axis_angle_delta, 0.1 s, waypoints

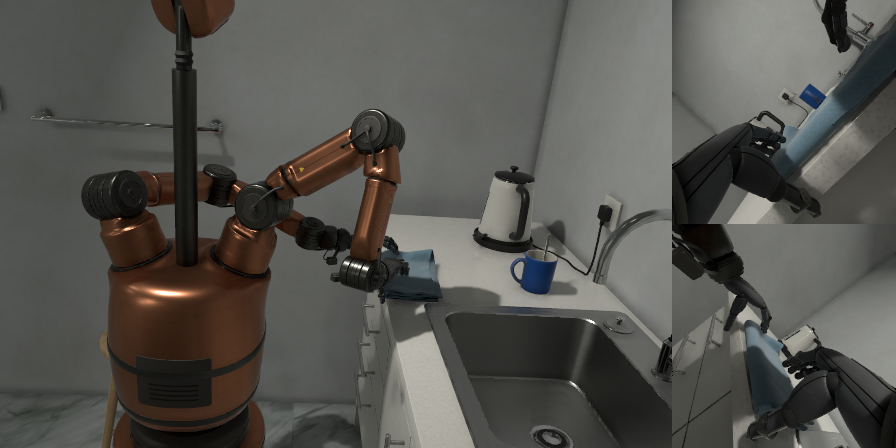R -7 -489 943, 43 -31 -85, 71 -46 53, 78, tips 12 -6 104, 17 84 105, 3 85 105, -11 85 102. L 176 -493 923, 6 -66 -75, -6 75 -66, 78, tips 12 6 105, 18 -84 105, 4 -84 105, -10 -85 102. Camera -1311 -255 1590, 93 -6 -35, -4 -100 7

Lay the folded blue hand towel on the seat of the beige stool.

right position: 0.1 0.3 -2.7; rotation: -0.28 -0.68 -0.67 7.5; thumb: 0.0 0.0 0.0; index: 0.0 0.0 0.0; middle: 0.0 0.0 0.0; ring: 0.0 0.0 0.0
left position: 0.0 0.0 -0.9; gripper: 7.8; thumb: 0.0 0.0 0.0; index: 0.0 0.0 0.0; middle: 0.0 0.0 0.0; ring: 0.0 0.0 0.0
